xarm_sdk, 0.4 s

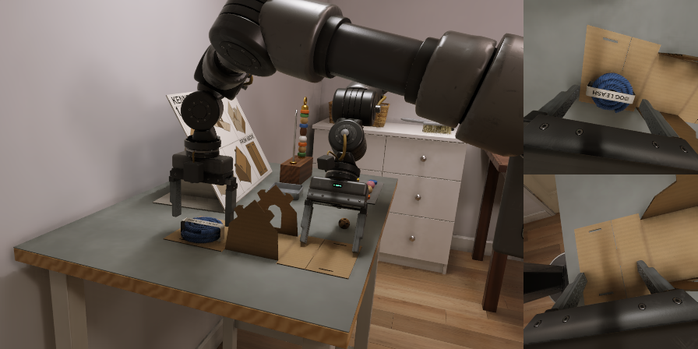R 406 49 17, -10 49 -86, 98 20 0, 90. L 637 154 48, 0 0 -100, -98 -19 0, 108. Camera 112 774 346, 51 -82 -25, -84 -54 4
right.set_servo_cartesian([406.3, 49.4, 16.9, 180.0, -30.3, 101.5])
right.set_gripper_position(697)
left.set_servo_cartesian([636.7, 153.9, 48.3, 179.8, 0.0, -79.0])
left.set_gripper_position(835)

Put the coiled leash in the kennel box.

right.set_servo_cartesian([407.2, 49.8, 7.8, 179.9, -29.7, 101.9])
right.set_gripper_position(696)
left.set_servo_cartesian([638.9, 153.9, 37.1, 179.8, -0.1, -79.0])
